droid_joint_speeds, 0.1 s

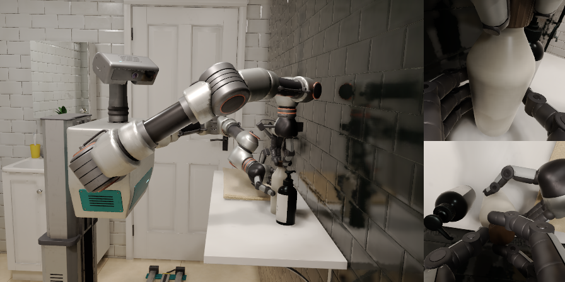R joints 125 4 -121 61 -45 87 121, 585 7 1184, -1 0 -100, -24 97 0, 25, tips 0 -13 143, 23 1 141, 0 29 148, -23 2 142. L joints 101 45 -104 117 -144 18 -27, 582 19 1085, 55 -78 -31, -81 -58 1, 55, tips 0 40 144, 23 -32 147, 0 -33 147, -23 -33 147. Torso joints 692. Base. Camera 381 -1129 1419, -3 99 -15, 100 3 3

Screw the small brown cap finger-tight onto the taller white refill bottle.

[0.08, -0.05, -0.11, 0.05, 0.08, -0.07, 0.79, 0.92, 0.000, 0.000, 0.000, 0.000, 0.000, 0.000, 0.000, 0.000, 0.000, 0.000, 0.000, 0.000, 0.00, 0.01, 0.01, 0.01, 0.00, 0.00, 0.00, 0.68, 0.000, 0.010, 0.005, 0.000, 0.006, -0.010, 0.000, 0.000, 0.000, 0.000, 0.000, 0.000, 0.000, 0.000, 0.000, 0.00]
